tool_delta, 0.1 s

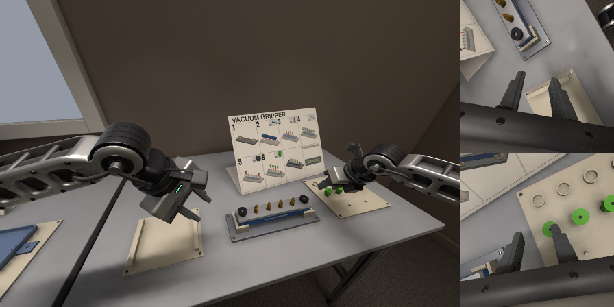R 345 370 411, -7 86 51, 100 5 5, 40. L -70 288 247, 38 88 27, -46 43 -77, 36. Base. Camera 433, 0 50 87, 100 0 0

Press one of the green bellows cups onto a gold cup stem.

R504514507505507485500 L494508488507500488500 B500500500
